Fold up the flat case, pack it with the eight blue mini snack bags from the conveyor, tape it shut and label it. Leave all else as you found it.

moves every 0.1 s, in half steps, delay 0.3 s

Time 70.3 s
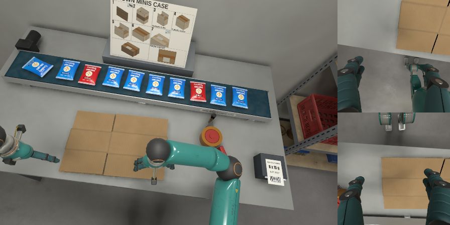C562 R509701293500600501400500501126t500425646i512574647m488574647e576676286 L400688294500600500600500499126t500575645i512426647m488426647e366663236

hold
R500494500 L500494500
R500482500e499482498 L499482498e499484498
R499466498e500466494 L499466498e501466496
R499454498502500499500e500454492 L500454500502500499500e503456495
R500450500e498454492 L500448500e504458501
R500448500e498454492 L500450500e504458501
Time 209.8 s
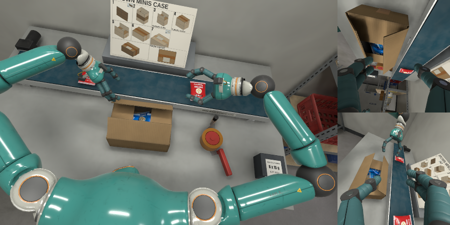C562 R538645353417548528504455589055t500463646i512536647m488535647e619632271 L465677368554584494497509600089t500554646i512447647m488448647e376635324

R496532489508484485500e501512510
R498538486509480482500e502520514
R500544485513478481500e502522514
R501546483515476481500e503520510
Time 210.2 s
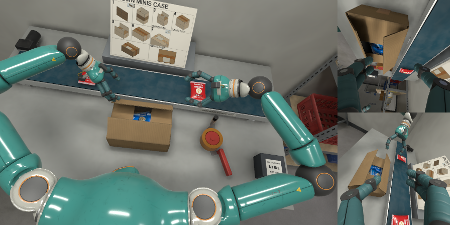C562 R537650351419553525494450586055t500463646i512536647m488535647e619633272 L465677368554584494497509600089t500554646i512447647m488448647e376635324

R504552478517472480500e501518510
R506556479518470478500e503524510
R510556478518470478500e504528507
R514560477518468478500e506536506
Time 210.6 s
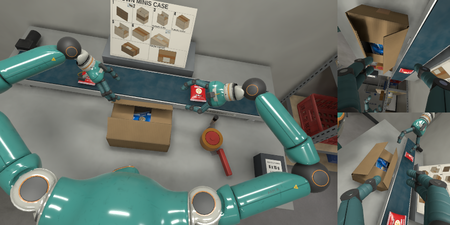C562 R537660347424562517472444578055t500463646i512536647m488535647e620637275 L465677368554584494497509600089t500554646i512447647m488448647e375635324

R520560477520466477500e504536507
R524560478520464477500e507538502
R526558477521464479500e506542498 Le499506503
R533556477521466479500e506544492
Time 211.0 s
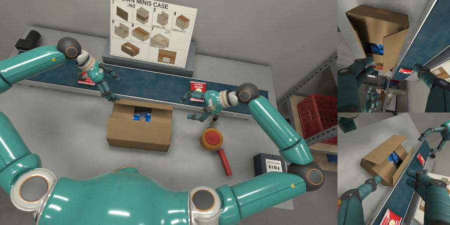C562 R540673342432573509445441560055t500463646i512536647m488535647e621644276 L465677368554584494497509600089t500554646i512447647m488448647e375635324

R537554478520466477500e508544487
R541556479520468477500e506544486 Le499494498
R546552479518470478500e506540479
R550548478516470478500e507540475
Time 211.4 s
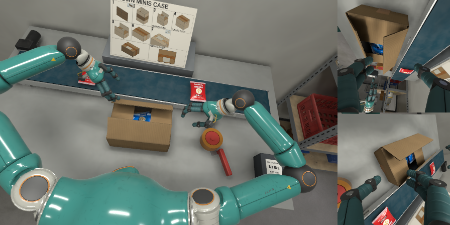C562 R547685337443582505423445533055t500463646i512536647m488535647e622654274 L465677368555584495497509600089t500554646i512447647m488448647e375635324

R554548477516472478500e506542471
R555544476514476477500e505540469
R559536475512478477500e504534465
R559534475510480478500e503530463
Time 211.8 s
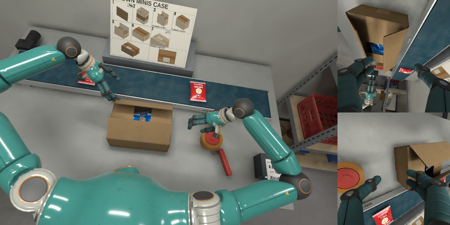C562 R556695333455589505411455510055t500463646i512536647m488535647e623660270 L465677368555584494497509600089t500554646i512447647m488448647e376634324

R559530475507482477500e503524463
R559526473505484477500e503520463
R557522474504486480500e503518461
R554518472504488480500e501514462 L500500500
